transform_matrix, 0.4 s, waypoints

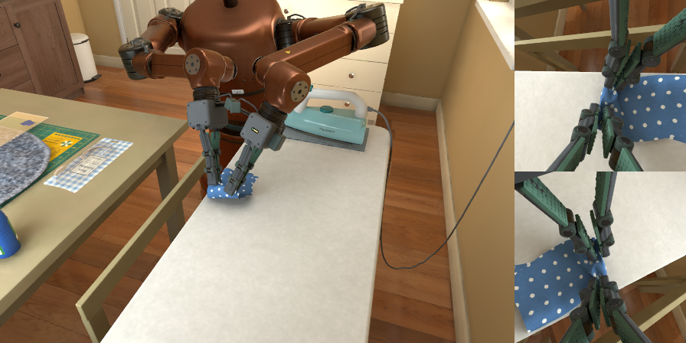R 838 227 757, 45 25 -86, 89 -12 44, 2. L 856 285 757, 37 -36 -85, -89 12 -44, 8. Camera 1494 565 1302, -77 -27 -59, -33 94 0
right matrix: -0.005 0.891 0.453 0.838 0.962 -0.120 0.247 0.227 0.275 0.437 -0.856 0.757; gripper: 0.002
left matrix: -0.258 -0.891 0.374 0.856 -0.925 0.117 -0.360 0.285 0.277 -0.439 -0.855 0.757; gripper: 0.008

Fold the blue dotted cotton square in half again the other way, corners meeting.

right matrix: -0.004 0.891 0.454 0.842 0.962 -0.121 0.246 0.255 0.274 0.438 -0.856 0.757; gripper: 0.000
left matrix: -0.258 -0.891 0.374 0.859 -0.925 0.117 -0.360 0.313 0.278 -0.439 -0.855 0.757; gripper: 0.004
